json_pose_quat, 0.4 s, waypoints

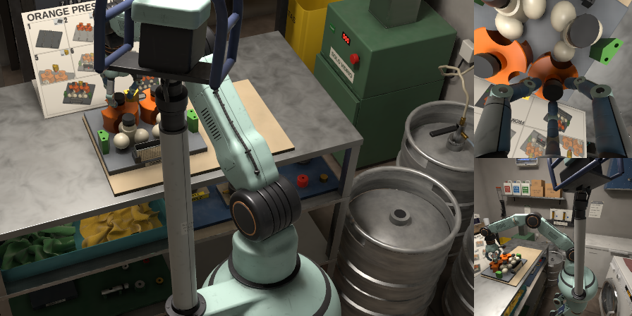R 584 156 124, 0 0 -100, 12 99 0, 44, tips 0 -30 147, 26 15 147, -26 15 147. Base. Camera -1016 544 1444, 66 -31 -69, -39 -92 4
{"arm": {"position": [0.584, 0.156, 0.124], "rotation": [0.002, -0.060, -0.998, -0.001], "gripper": 0.044, "thumb": [0.000, -0.030, 0.147], "index": [0.026, 0.015, 0.147], "middle": [-0.026, 0.015, 0.147]}, "base": [0.000, 0.000, 0.000]}

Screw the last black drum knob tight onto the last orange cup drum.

{"arm": {"rotation": [-0.002, 0.379, -0.926, -0.002], "gripper": 0.043, "thumb": [0.000, -0.029, 0.147], "middle": [-0.026, 0.016, 0.147]}}
